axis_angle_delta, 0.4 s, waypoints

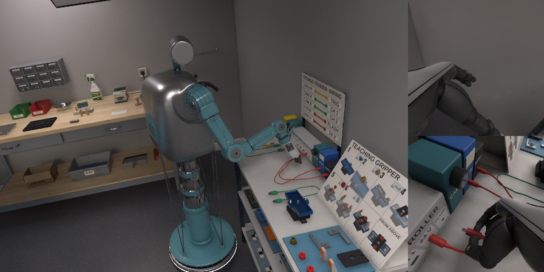R 490 -381 38, 50 20 -84, -28 -88 -37, 1, tips 18 35 106, 19 57 108, 6 45 63. L 398 361 263, 39 -60 -70, -84 -54 0, 96, tips 15 12 123, 21 -106 124, 4 -106 125. Base. Camera -475 -1414 933, 35 82 -45, 88 -45 -13

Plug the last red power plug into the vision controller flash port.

right position: 1.9 -0.7 -0.7; rotation: 0.01 0.21 -0.98 1.3; gripper: 0.0; thumb: 0.1 1.1 -0.5; index: 0.2 -1.1 -0.7; middle: 0.0 0.0 0.0
left position: 0.0 0.0 0.0
base: 0.0 0.0 0.0
